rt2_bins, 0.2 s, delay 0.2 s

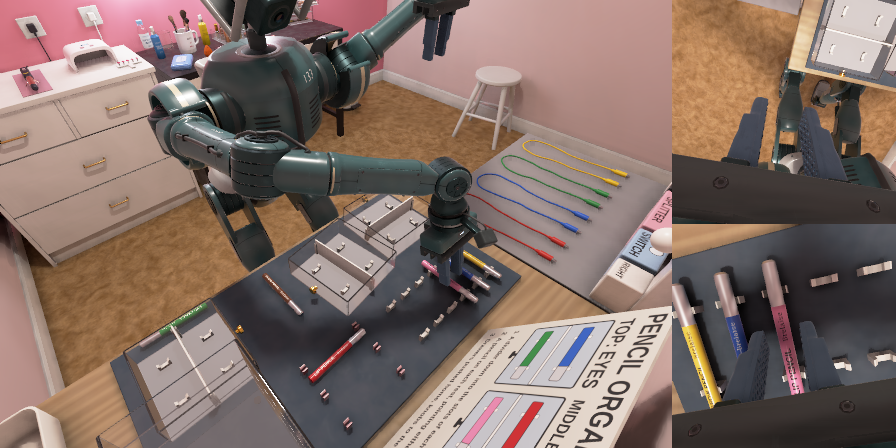R 582 36 48, 26 0 -96, 1 -100 0, 28. L 323 235 355, 0 0 -100, 0 -100 0, 28. Base. Camera 761 -393 599, -56 45 -70, 65 76 -3

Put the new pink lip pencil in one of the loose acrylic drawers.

0 128 128 125 128 128 128 190 128 128 128 128 128 128 189 128 128 128
